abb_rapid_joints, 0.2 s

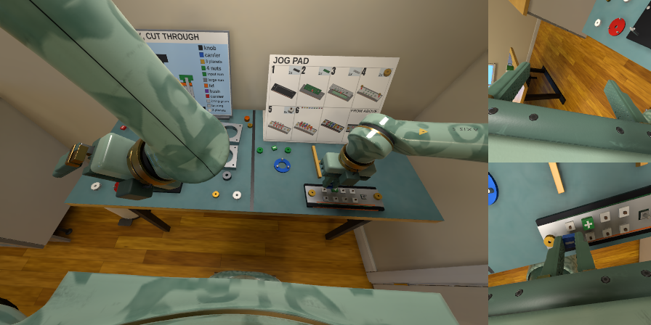R joints 99 55 -113 120 -126 82 47, 411 -243 844, 1 1 -100, -7 -100 -1, 17. L joints 152 -1 -134 138 156 -105 139, 291 242 1047, 3 85 -53, 20 -52 -83, 110. Torso joints 288. Base. Camera 158 3 1311, 56 3 -83, 5 -100 0
T_ROB_R: MoveAbsJ [99.1,55.3,-112.7,120.5,-126.2,82.5,47.5], vmax, fine, tool0;
T_ROB_R: g_MoveTo 16.8;
T_ROB_L: MoveAbsJ [152.1,-0.5,-134.1,137.9,156.4,-105.0,139.4], vmax, fine, tool0;
T_ROB_L: g_MoveTo 110.0;
Set_torso [288.1];
Set_base [0.0,0.0,0.0];

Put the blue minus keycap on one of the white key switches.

T_ROB_R: MoveAbsJ [101.2,63.6,-116.2,121.4,-125.7,80.3,38.4], vmax, fine, tool0;
T_ROB_R: g_MoveTo 0.0;
T_ROB_L: MoveAbsJ [151.9,-0.6,-134.3,137.8,156.2,-104.9,139.4], vmax, fine, tool0;
Set_torso [289.1];
